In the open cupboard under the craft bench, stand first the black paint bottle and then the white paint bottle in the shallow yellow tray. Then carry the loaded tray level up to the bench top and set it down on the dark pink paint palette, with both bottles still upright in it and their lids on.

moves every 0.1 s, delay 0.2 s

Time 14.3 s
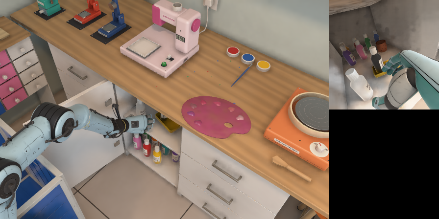C549 R469812510498567574600500503074t517510648i525602649m505602649r485602645l467605630e415688403

R497516528521500500500
R497515529520500501500
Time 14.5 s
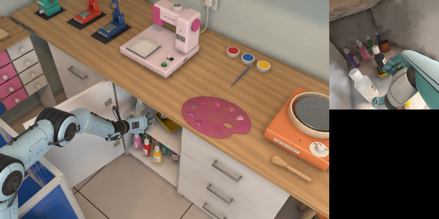C549 R468814515498559580600500503074t517510648i525602649m505602649r485602645l467605630e415695404

R497513530519500501500
R498512530517500501500
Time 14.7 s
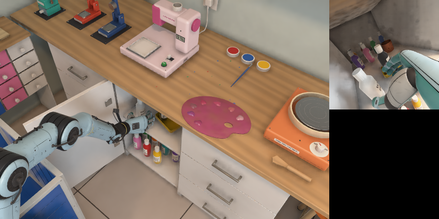C549 R468816520498550586600500503074t517510648i525602649m505602649r485602645l467605630e415702405

R498509527515500500500
R499507522512500500500
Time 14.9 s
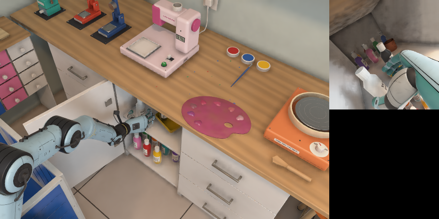C549 R468817524497541591600500503074t517510648i525602649m505602649r485602645l467605630e416710407

R499504515
hold
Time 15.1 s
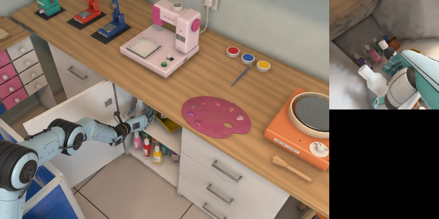C549 R467819529497534594600500503074t517510648i525602649m505602649r485602645l467605630e416716409

R500501503502500500500
hold
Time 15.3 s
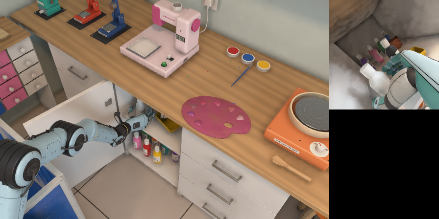C549 R467819531497530595600500503074t517510648i525602649m505602649r485602645l467605630e416720411

hold
hold
